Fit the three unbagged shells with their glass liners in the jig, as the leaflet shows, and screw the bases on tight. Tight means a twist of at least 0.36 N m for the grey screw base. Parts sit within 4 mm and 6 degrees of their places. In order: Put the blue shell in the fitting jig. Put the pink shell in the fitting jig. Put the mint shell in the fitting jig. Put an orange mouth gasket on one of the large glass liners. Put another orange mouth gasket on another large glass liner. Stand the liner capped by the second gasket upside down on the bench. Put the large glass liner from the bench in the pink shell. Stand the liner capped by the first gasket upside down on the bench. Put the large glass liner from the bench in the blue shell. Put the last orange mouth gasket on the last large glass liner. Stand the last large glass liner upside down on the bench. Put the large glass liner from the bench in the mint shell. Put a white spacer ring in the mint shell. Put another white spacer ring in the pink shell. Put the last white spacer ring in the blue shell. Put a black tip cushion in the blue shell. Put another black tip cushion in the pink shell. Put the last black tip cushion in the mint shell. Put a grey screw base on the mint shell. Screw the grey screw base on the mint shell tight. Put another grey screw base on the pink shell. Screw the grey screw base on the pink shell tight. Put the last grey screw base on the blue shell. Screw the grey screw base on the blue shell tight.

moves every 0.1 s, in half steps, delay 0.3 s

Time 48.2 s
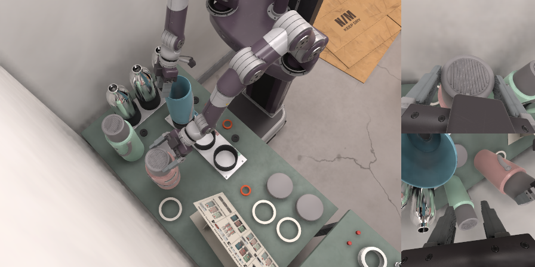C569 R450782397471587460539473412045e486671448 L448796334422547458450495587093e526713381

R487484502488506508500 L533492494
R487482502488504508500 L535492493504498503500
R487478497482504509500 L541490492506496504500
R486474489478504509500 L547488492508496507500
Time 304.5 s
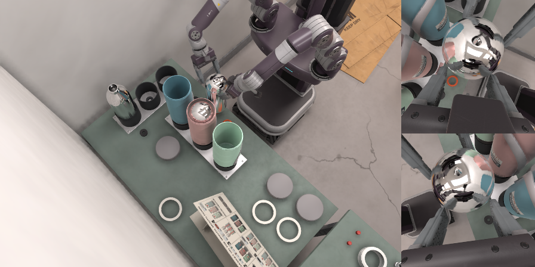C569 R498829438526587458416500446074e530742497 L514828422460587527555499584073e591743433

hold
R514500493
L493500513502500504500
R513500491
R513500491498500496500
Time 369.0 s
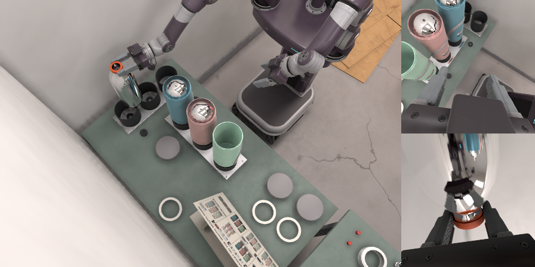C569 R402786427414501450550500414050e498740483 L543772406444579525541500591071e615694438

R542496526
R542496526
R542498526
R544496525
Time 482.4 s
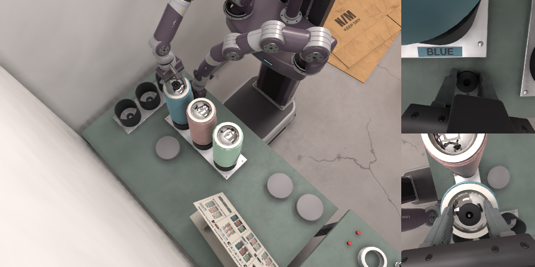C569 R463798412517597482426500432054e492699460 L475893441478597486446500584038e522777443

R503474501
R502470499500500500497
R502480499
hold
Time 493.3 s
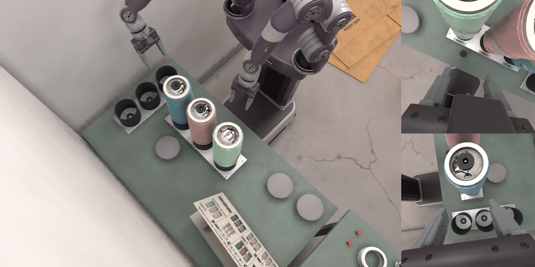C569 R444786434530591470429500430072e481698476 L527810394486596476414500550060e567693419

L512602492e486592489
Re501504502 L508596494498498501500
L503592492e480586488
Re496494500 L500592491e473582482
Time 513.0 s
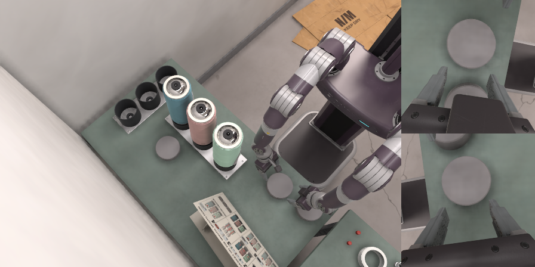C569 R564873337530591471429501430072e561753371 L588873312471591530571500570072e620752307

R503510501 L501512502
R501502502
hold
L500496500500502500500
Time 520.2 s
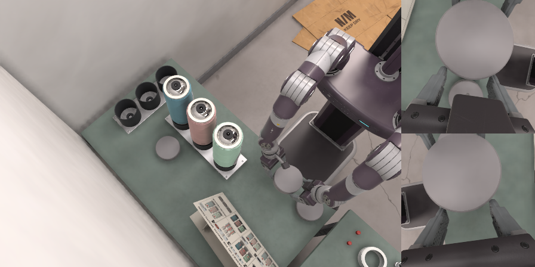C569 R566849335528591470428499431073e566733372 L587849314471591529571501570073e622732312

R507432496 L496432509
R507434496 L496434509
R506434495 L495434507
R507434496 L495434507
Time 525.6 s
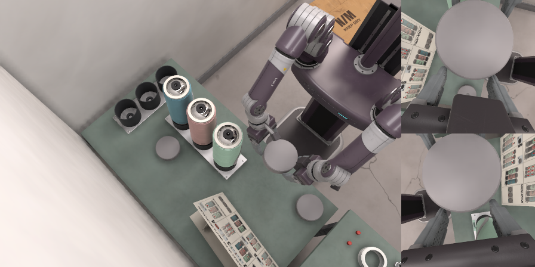C569 R547790344528591470428500431073e565693402 L568789322471591529571500570073e626692339

B503493500
B503494500
B502495501
B501496500
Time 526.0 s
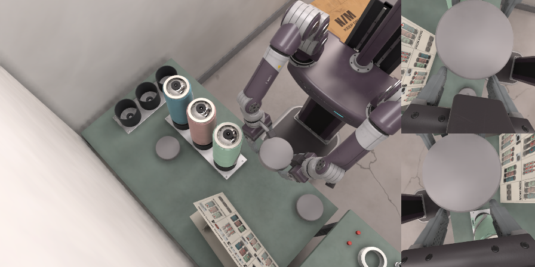C569 R543789346528591470428500431073e562693404 L564789324471591529571500570073e622692341

hold
hold
B501499500
B502497501
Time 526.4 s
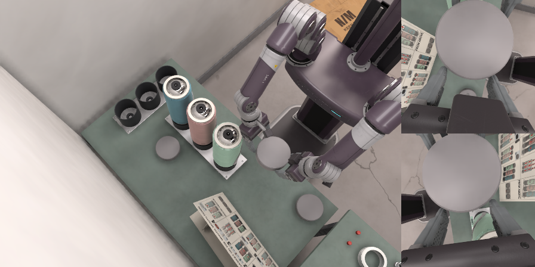C569 R541790346528591470428500431073e559693405 L562789325471591529571500570073e620692342

B502496501
B502494500
B503493500
B503492500
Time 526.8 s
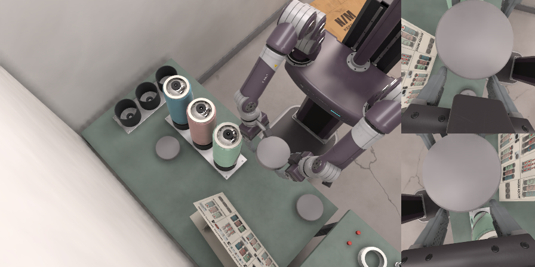C569 R541789346528591470428500430073e559693405 L562789325471591529571500570073e619692342

B503492500
B504491500
B504490500
B504490500
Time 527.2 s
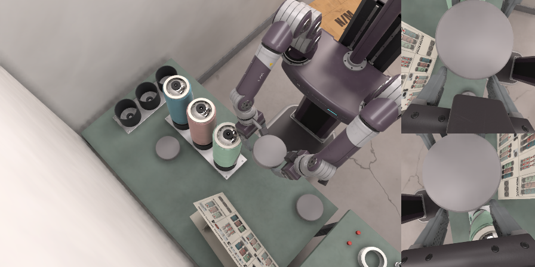C569 R538789348528591470428500430073e556693406 L559789326471591529571500570073e616692343

B503491500
B503491500
B503492500
B503493500
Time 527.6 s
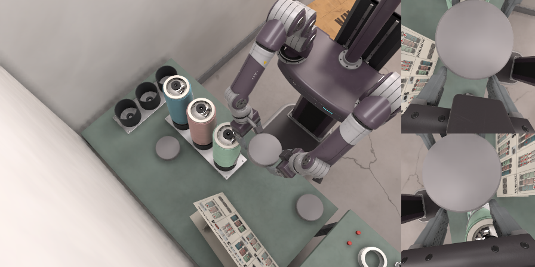C569 R534790350528591470428500430073e552693408 L554789328471591529571500570073e612692345

B503494500
B502495500
hold
B501499500
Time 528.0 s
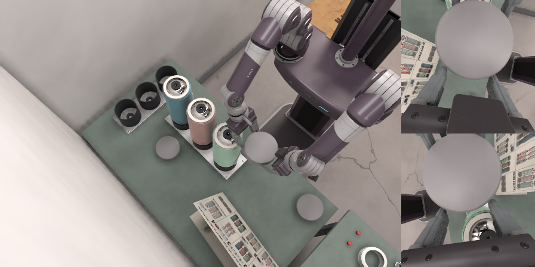C569 R530789351528591470428500430073e549693409 L551789330471591529571500570073e609692347

B501499500
B501498500
B501497500
B501496500
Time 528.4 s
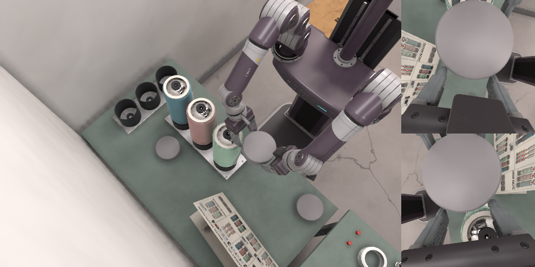C569 R529789352528591470428499430073e547693410 L550789330471591529571500570073e608692347

B502494500
B503493500
B503492500
B503491500
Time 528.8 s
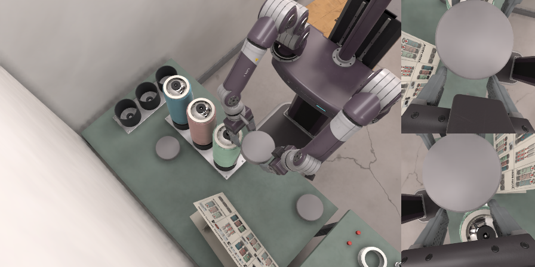C569 R528790352528591470428500430073e546693410 L549789331471591529571500570073e606692348

B504491500
B504490500
B504490500
B504491500
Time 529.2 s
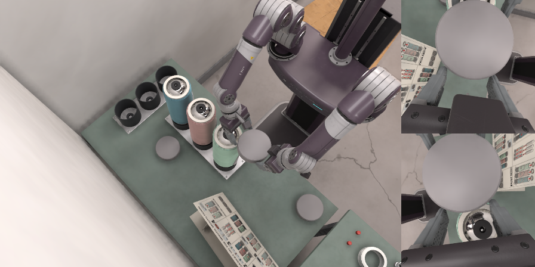C569 R525790354528591470428500430073e543693412 L545789332471591529571500570073e603692349

B504492500
B503492501
B503493501
B502494500
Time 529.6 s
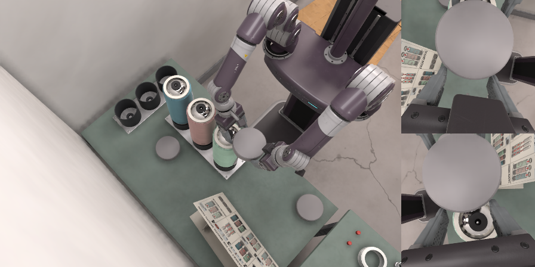C569 R521790355528591470428500430073e539693414 L542789334471591529571500570073e599692351

B502495499
B501496500
hold
hold
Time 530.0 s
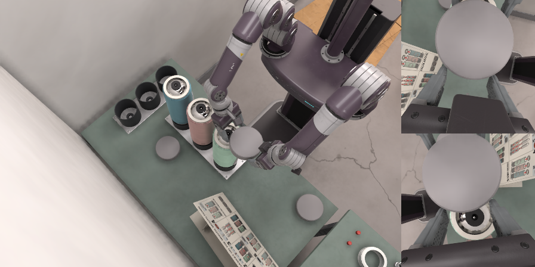C569 R518790357528591470428500430073e536693415 L539789335471591529571500570073e596692352

B501498500
B502495500
B503493500
B504492500
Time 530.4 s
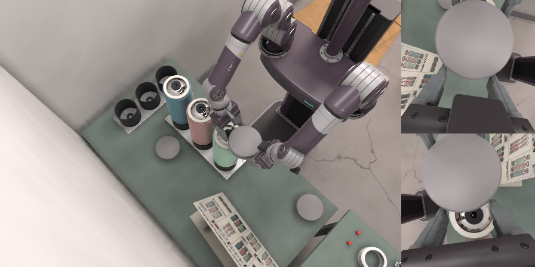C569 R517789357528591470428500430073e535693416 L538789336471591529571500571073e595692353

B504492500
B503493500
B502494500
hold
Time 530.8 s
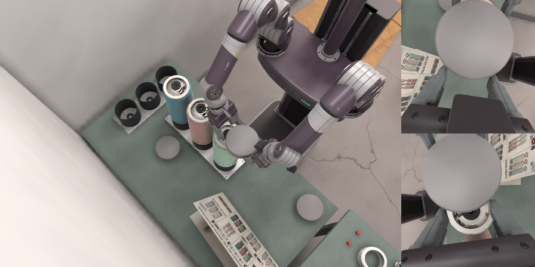C569 R514790358529591470428500430073e532693416 L535789337471591529571500571073e592692354

hold
hold
hold
hold
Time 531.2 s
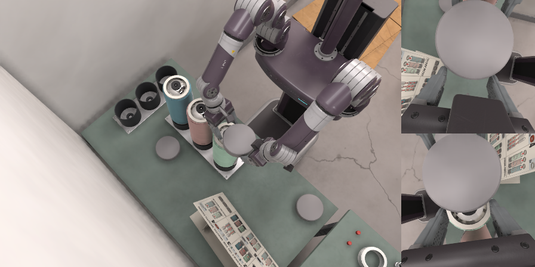C569 R512790359529591470428500430073e530693418 L533789338471591529571500571073e590692355

hold
hold
R506498499 L495498512
R504498500 L491498513
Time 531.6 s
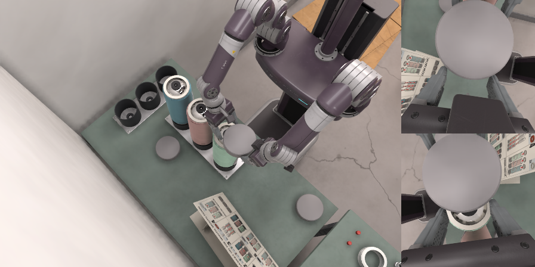C569 R512789359528591470428500430073e530693418 L533789338471591529571500571073e590692355

R500500504 L489500517
R497500508 L484500522
R493500513 L481498525
R489500517 L478498527
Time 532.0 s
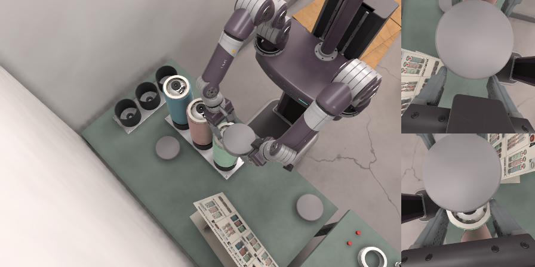C569 R511789360528591470428500430073e530692418 L532789338471591529571500570073e590692355

R488500520 L479500529
R486502521 L481502525
R488510520 L483508524
R487516518 L486514521
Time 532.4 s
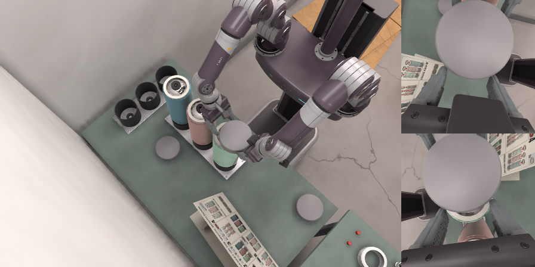C569 R508790364529591470428500430073e528692419 L529790342471591529571500571073e589692357

R489518517 L485514519
R490520516 L487516518
R496522509 L493520513
R502522504 L496522509
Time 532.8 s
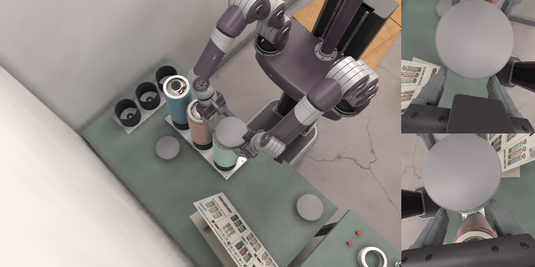C569 R505792368529591470428500430073e526693421 L526792346471591530571500571073e586693358

R506520499 L496520506
R507518496 L496516506
R507512496 L496510506
R507506496 L497506508
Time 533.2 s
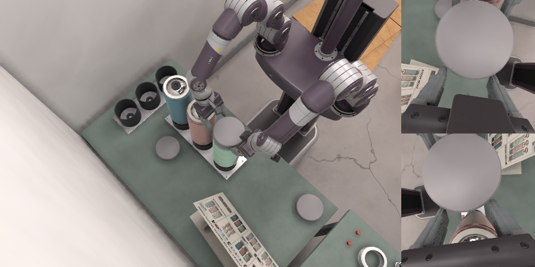C569 R503797370529591470428500430073e523695420 L524797348471591530571500571073e583695357

hold
hold
hold
R507500496
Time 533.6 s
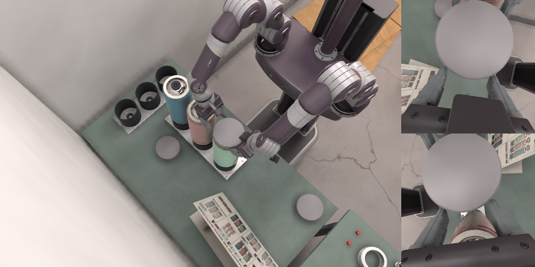C569 R503799370529591470428500430072e522696419 L524799348471591529571500570073e582696357

R507502496 L496500509
R507504496 L496502509
R507504496 L496504509
R507502496 L495504507
R507502496 L495504507
R509504495
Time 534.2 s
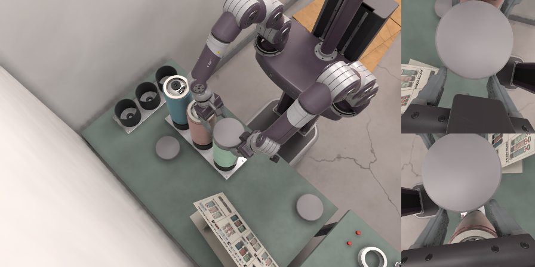C569 R503800370529591470428500430072e522697419 L524799348471591529571500571073e582697357

R509504495 L497502508
R509504495 L497502508
L497502508
R509502495
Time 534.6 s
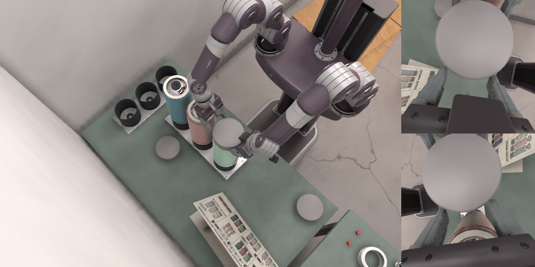C569 R503801370529591470428500430072e521697419 L524800348471591529571500570073e581697357

L496500509
hold
hold
L495500507
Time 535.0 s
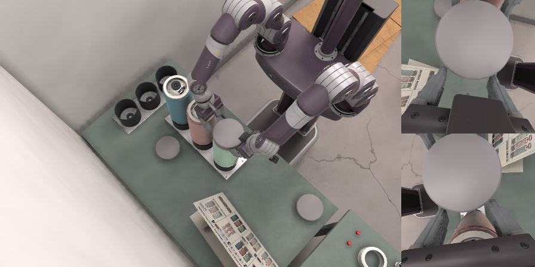C569 R503801370529591470428500430073e521697418 L524801348471591529571500571073e581697356

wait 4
R510502497499502498500 L495500507501502502500
R510504497499504498500 L495502507501506502500
R511504499498508496500 L494504505501508502500
R513506500498510496500 L491504505501510502500
R513506500499512498500 L491504505501514502500
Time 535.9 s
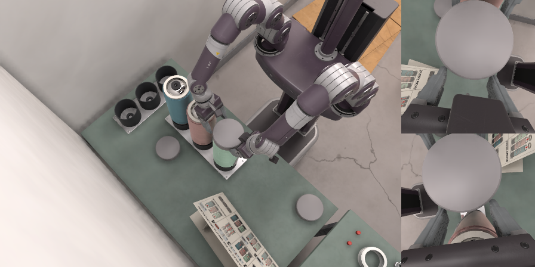C569 R503801370528591470428500431073e521697418 L524801348471591529571500570073e580698356

R514504502499514498500 L489504505501514502500
R514504502499516498500 L488504504501516502500
R513504500499516498500 L488504504503516501500
R515504499499514498500 L489504505501514502500
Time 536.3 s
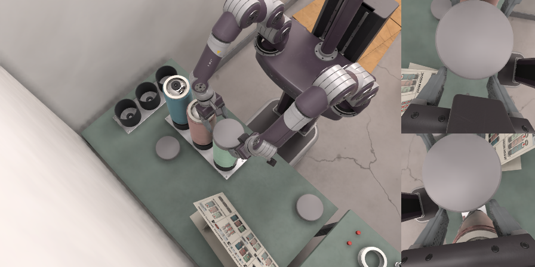C569 R504801371527591467423500436073e522696419 L523801347473591531576500564073e579699355

R513504500499514498500 L489504505501514502500
R513504500501514497500 L489504505501514502500
R513504498501512497500 L490504507501512502500
R513504498499510498500 L490504507501510502500
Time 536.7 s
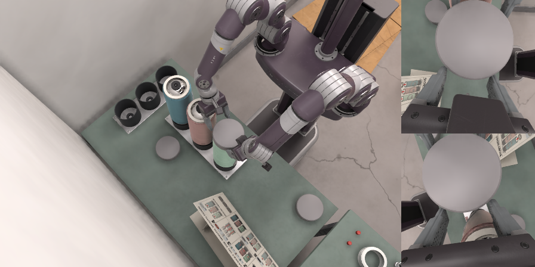C569 R505801371522591464416499446073e524695421 L521801346477591534583500555073e577701354

R512504496499506498500 L493504508501508502500
R510504497499504498500 L494504510
hold
L496504509
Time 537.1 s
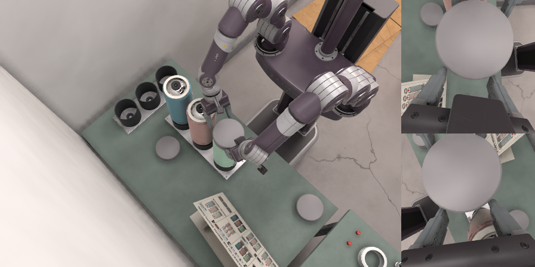C569 R506802372519591462411500454073e526694422 L520801346481591536588500547073e575703353

hold
hold
hold
R507502496499498498511 L496502509503500501510
R507500496 L496500509
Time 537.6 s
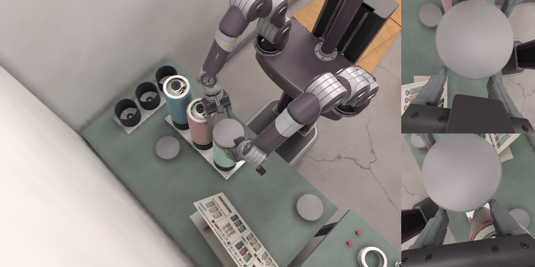C569 R507802372518591462410499456073e526693422 L520801345482591536589500545073e575704352

R503498501 L499498503
R501496506500500500500 L502496499499498503500
R499496507 L504494495
R497496508 L505496493
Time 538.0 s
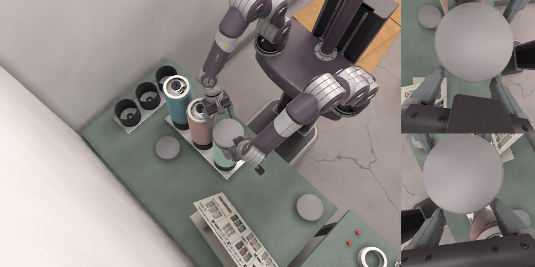C569 R507802372519590462410500456084e526694422 L519801346482591538590499544084e574704353

R497494508 L506496490
R497494508 L505494493
R499490507 L504488495
R498488505 L505486497
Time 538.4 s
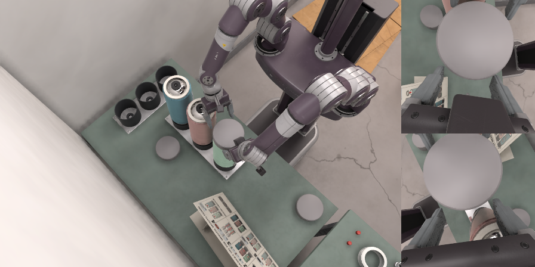C569 R507801373519590462410500456084e526693423 L520801345481591537589501545083e575704352

R500490504
hold
hold
hold
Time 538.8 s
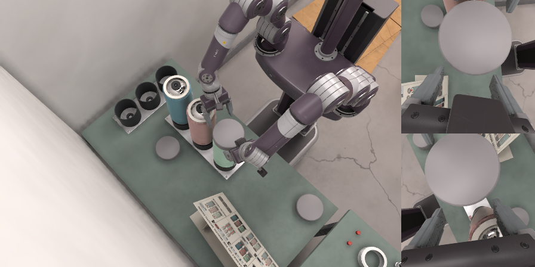C569 R506799374519590462410500456084e527692424 L520799344481591537589501545083e576703352

hold
hold
R503488501e499492498 L503488501e499492498
R503472501e499474498 L503472501e499476498
R503456501e499460498 L501456502e499462498
